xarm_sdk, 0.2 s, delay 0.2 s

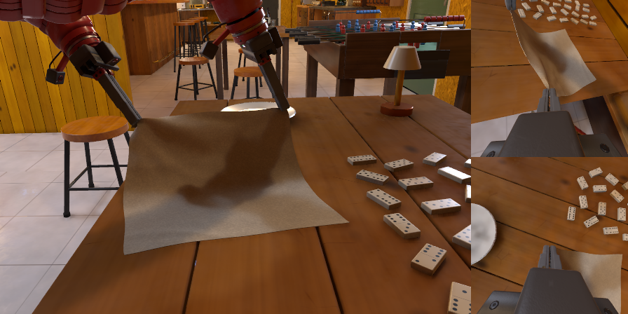R 708 -272 110, 36 -21 -91, -49 -87 0, 2. L 476 -126 107, 18 -62 -76, -76 -58 30, 2. Camera 176 -720 289, 62 68 -38, 73 -68 -3
right.set_servo_cartesian([707.6, -271.9, 110.1, 179.7, -24.5, -29.4])
right.set_gripper_position(16)
left.set_servo_cartesian([476.0, -125.6, 106.8, 158.5, -35.3, -39.7])
left.set_gripper_position(20)

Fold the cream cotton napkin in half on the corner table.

right.set_servo_cartesian([684.7, -312.2, 151.0, 180.2, -24.5, -29.6])
right.set_gripper_position(27)
left.set_servo_cartesian([453.4, -162.7, 148.1, 149.0, -41.6, -37.2])
left.set_gripper_position(36)
